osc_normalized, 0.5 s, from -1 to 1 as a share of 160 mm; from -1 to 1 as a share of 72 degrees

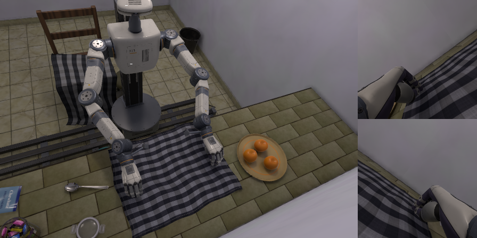R 897 -251 39, 60 0 -80, 80 0 60, 0, tips 14 49 122, 21 52 126, 5 51 125, -13 51 122, -28 53 110. L 894 139 38, 60 0 -80, -80 0 -60, 0, tips 12 -50 121, 21 -51 126, 3 -55 125, -13 -51 122, -29 -52 110. Camera 1170 -318 1044, -48 33 -82, 40 91 13

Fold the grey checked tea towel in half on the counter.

[-0.641, -0.098, 0.146, -0.001, 0.016, -0.003, 0.19, -0.011, -0.195, 0.037, 0.003, 0.150, 0.013, -0.006, 0.117, 0.006, 0.007, 0.084, -0.009, 0.013, 0.104, -0.010, -0.638, 0.109, 0.144, 0.002, 0.011, -0.005, 0.17, -0.008, 0.194, 0.036, 0.004, -0.147, 0.009, 0.004, -0.112, 0.007, 0.002, -0.106, -0.011, 0.014, -0.101, -0.009]
